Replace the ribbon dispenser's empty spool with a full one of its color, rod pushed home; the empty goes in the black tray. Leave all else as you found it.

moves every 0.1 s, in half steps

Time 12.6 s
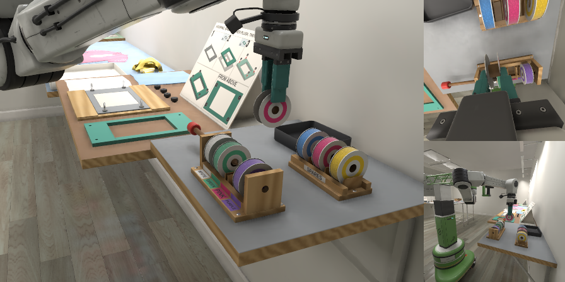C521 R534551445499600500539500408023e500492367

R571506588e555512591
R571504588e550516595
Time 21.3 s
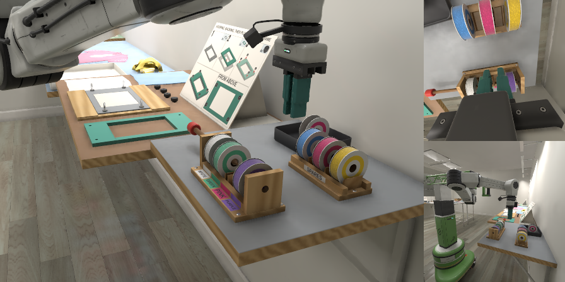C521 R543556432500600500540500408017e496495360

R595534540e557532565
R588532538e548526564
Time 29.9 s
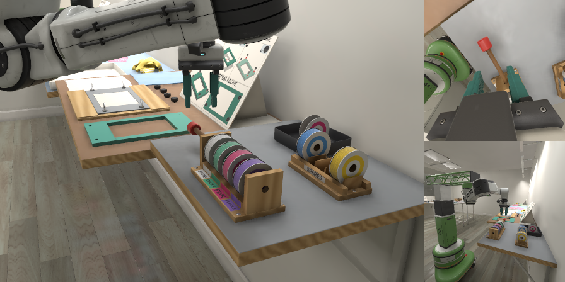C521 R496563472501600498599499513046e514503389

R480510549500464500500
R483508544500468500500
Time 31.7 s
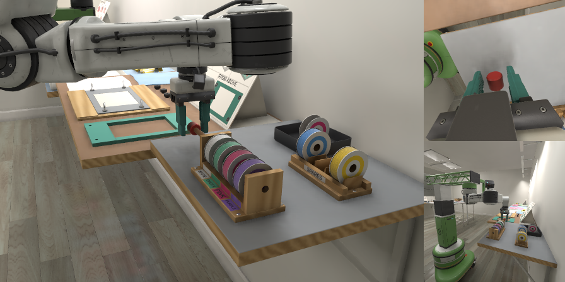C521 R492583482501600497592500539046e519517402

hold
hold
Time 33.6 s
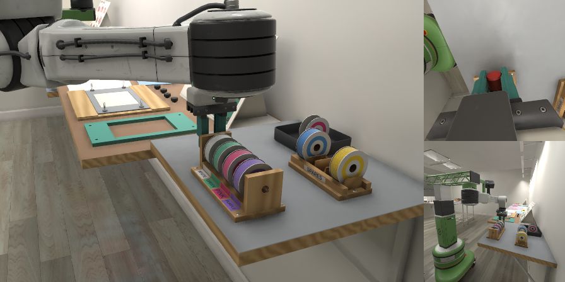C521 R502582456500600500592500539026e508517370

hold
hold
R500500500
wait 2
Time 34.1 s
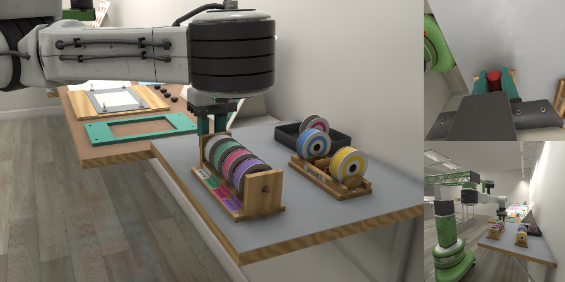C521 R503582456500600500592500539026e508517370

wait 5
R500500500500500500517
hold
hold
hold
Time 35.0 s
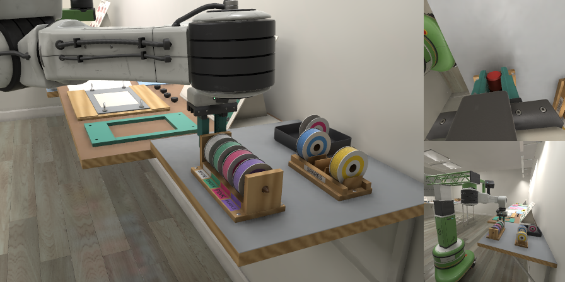C521 R503582456500600500592500539030e508517370

hold
hold
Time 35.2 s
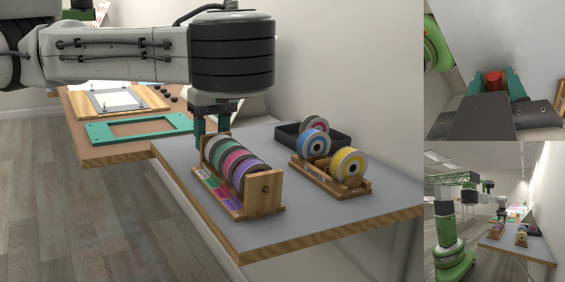C521 R503583456500600500592500539043e508517370

hold
hold
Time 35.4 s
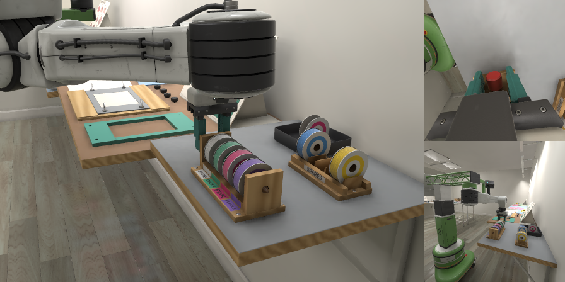C521 R503583456500600500592500539043e508517370

R500494500500500500519
R500474500
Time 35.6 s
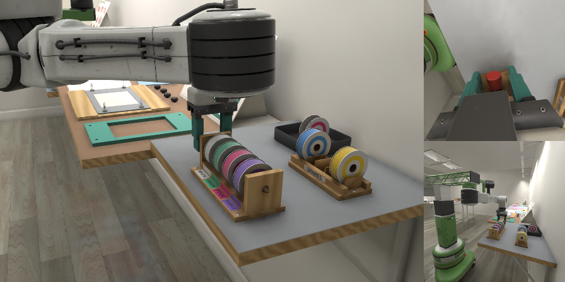C521 R503582456500600500592500539057e508517370

R502450499
R501422502
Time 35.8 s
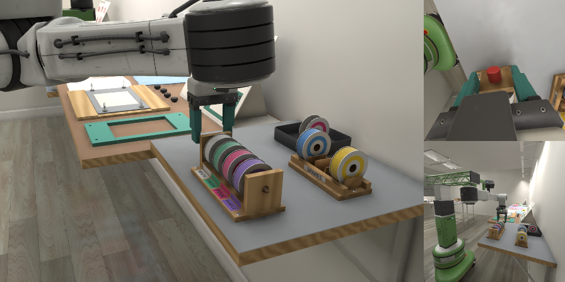C521 R503575456500600500592500539062e507514370

R502404499
R511402482
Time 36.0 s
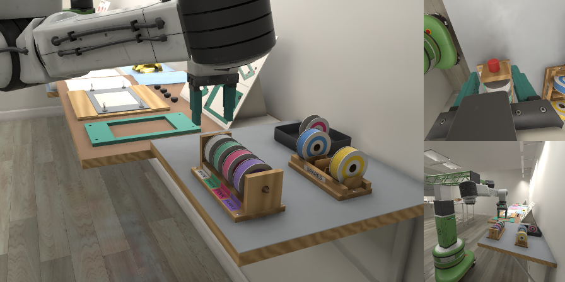C521 R503565456500600500592500539062e506507370

R524414458e464452461
R532430443e456464449
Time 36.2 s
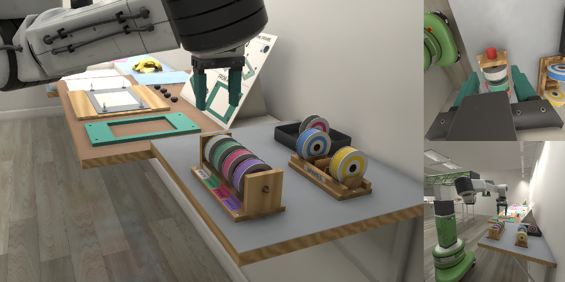C521 R506556450500600500592500539062e502502366

R533444441
R527462453
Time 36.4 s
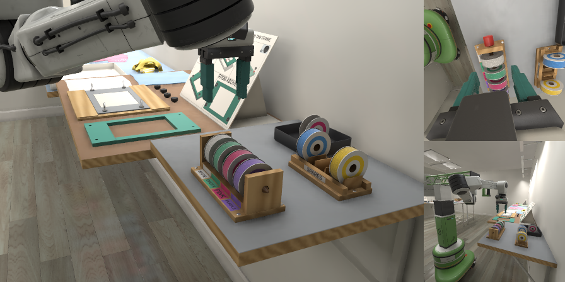C521 R509551444500600500592500539062e498500360

R519478468
R510492484
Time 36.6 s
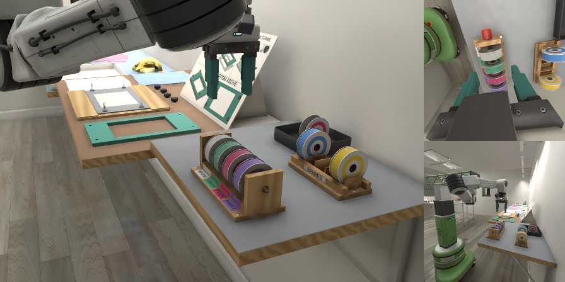C521 R511549442500600500592500540062e496500358

hold
hold
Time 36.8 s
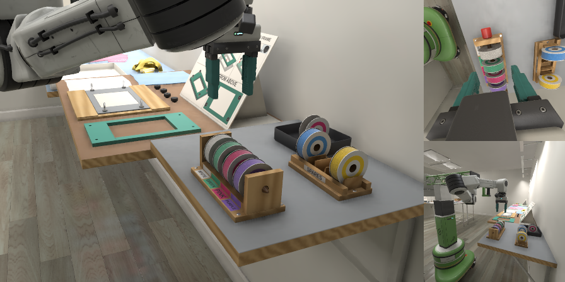C521 R511549441500600500592500539062e495500357

hold
hold
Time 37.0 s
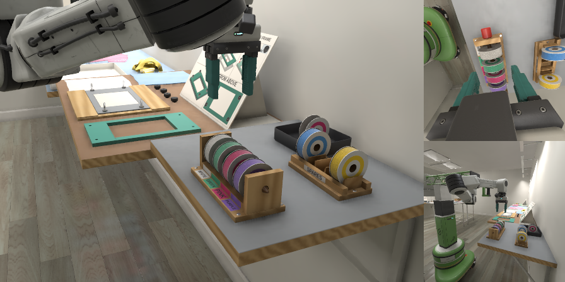C521 R511549441500600500592500539062e495500357

hold
hold
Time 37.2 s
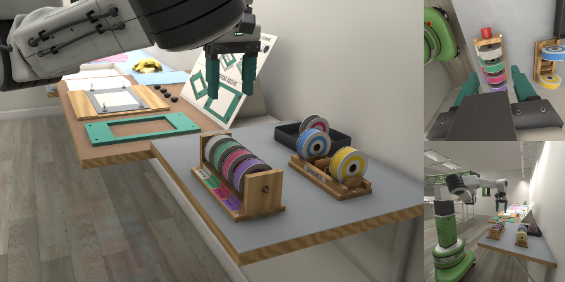C521 R511549441500600500592500539062e495500358

hold
hold
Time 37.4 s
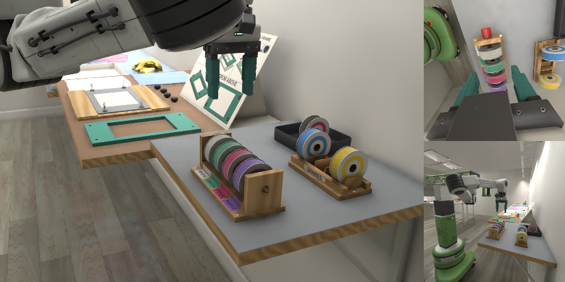C521 R511549441500600500592500539062e495500358

done
